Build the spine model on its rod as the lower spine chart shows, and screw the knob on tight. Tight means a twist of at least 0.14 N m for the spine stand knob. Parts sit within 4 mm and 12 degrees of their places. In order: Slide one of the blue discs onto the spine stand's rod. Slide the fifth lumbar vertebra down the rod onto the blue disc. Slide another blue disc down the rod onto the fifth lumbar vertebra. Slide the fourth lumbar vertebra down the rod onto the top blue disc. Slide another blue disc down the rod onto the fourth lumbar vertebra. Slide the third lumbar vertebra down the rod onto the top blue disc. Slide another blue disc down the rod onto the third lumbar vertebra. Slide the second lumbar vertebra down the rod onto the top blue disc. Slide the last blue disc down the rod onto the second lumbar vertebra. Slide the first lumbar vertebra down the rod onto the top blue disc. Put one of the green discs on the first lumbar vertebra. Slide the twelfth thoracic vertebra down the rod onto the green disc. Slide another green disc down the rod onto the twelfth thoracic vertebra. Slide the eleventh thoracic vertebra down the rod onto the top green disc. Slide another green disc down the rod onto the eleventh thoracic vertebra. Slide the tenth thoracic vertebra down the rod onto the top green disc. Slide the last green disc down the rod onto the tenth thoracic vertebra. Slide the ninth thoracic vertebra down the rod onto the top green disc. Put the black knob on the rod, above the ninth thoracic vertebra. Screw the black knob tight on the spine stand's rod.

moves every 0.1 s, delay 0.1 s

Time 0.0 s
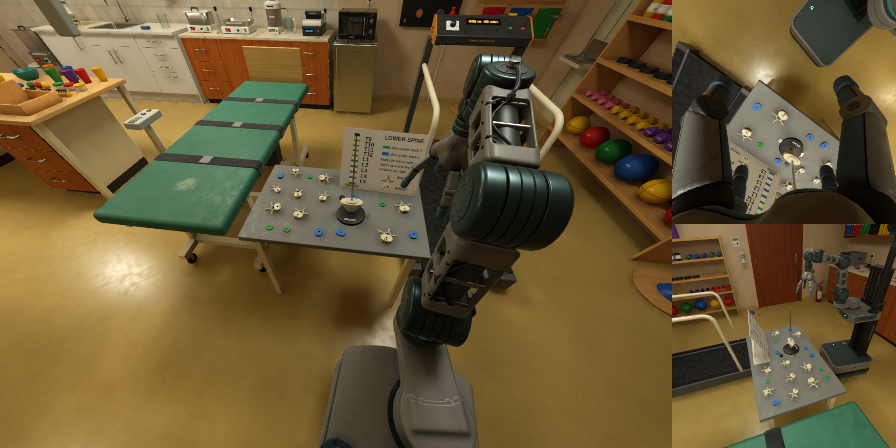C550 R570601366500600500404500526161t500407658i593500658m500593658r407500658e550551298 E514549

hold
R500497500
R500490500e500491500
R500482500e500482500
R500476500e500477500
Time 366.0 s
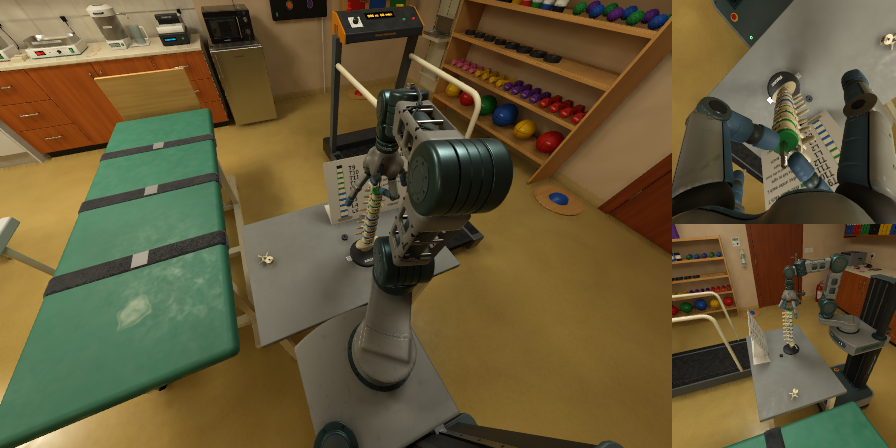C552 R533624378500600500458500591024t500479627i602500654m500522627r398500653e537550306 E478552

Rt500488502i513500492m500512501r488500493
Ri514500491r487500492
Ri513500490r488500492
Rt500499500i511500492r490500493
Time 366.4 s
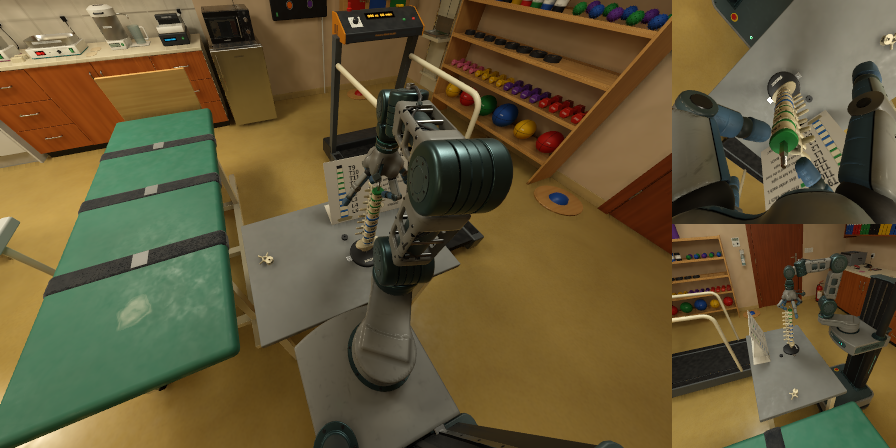C552 R533624378500600500458500591047t500467629i616500645m500533628r386500646e537550306 E478552

Ri508500494r491500493
Rr494500495
Ri502500498
hold
Rr499500499
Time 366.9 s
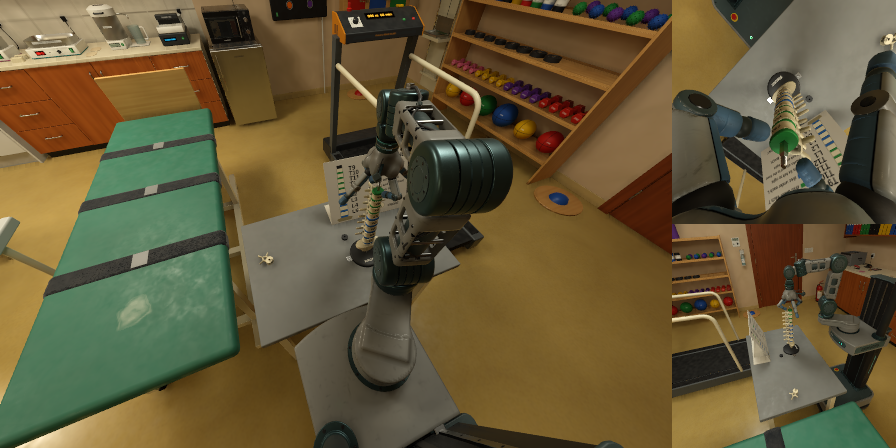C552 R533624378500600500458500591048t500467628i624500638m500534628r376500639e537550306 E478552

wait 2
R500496500
R501490500
R500482500
R499474500
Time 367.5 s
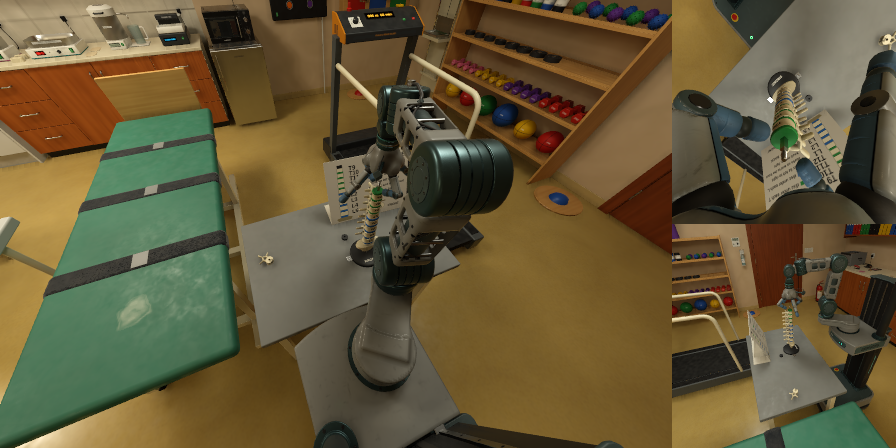C552 R533619378500600500458500591048t500467628i624500638m500534628r376500638e537550306 E478552

R497466500
R496462499499499500500
R490462498499496500500
R482466498500493500500
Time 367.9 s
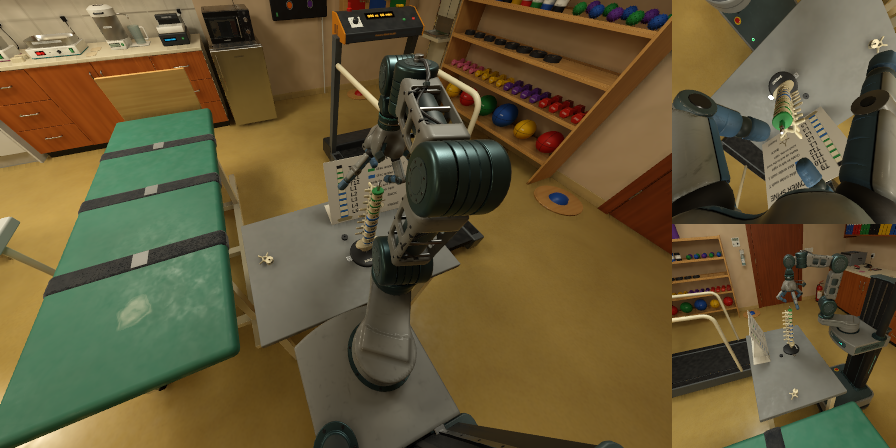C552 R531605377500600500456500590048t500467628i624500638m500534628r376500638e536550306 E478552

R471475496500487500500
R463485495500483500500
R460496496499481500500
R460504498499481500500
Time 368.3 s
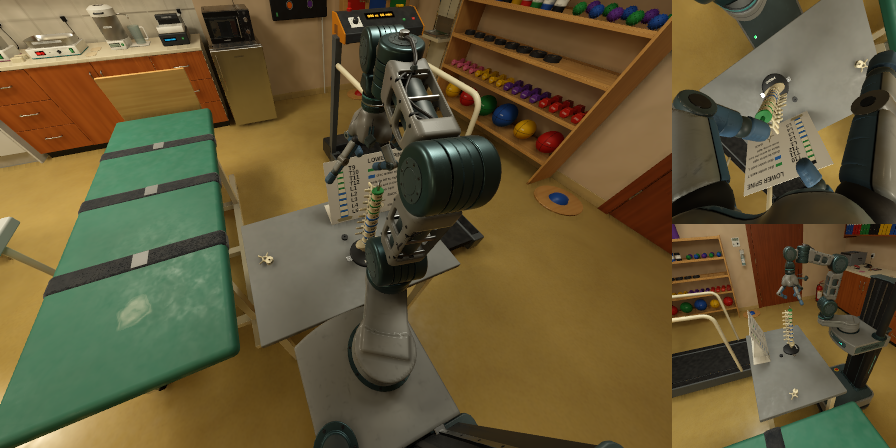C552 R515598376500600500435500576048t500467628i624500638m500534628r376500638e533550308 E478552

R460509498500481500500
R460512497500481500500
R461514496500481500500
R461515497500481501500e494499508
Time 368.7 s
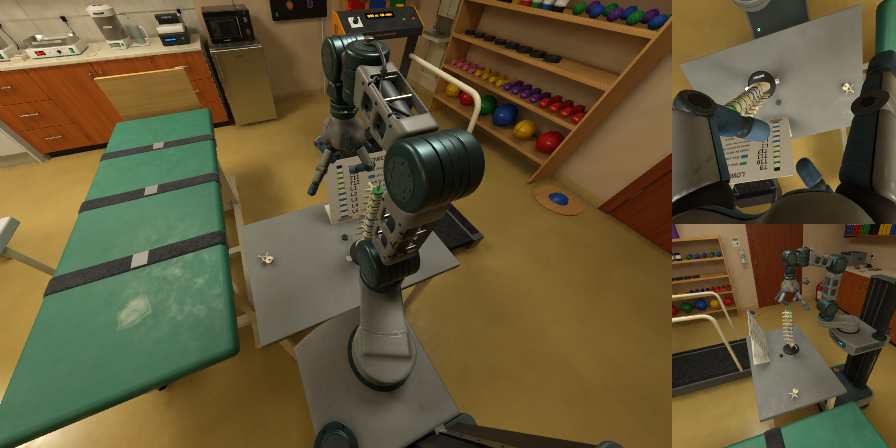C552 R500602375501600500418501558048t500467628i624500638m500534628r376500638e529549311 E478552

R462516496500481501500
R462518496500481501500
R462520497500482500500
R462522497500482500500
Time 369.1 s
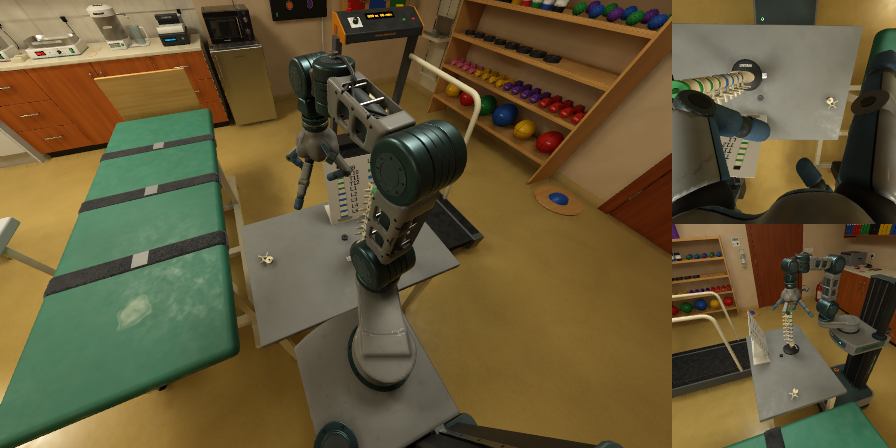C552 R484610374500600499406500533048t500467628i624500638m500534628r376500638e525549315 E478552

R463522496501481500500
R464521495501481501500
R465521496500481501500
R466522497500482501500
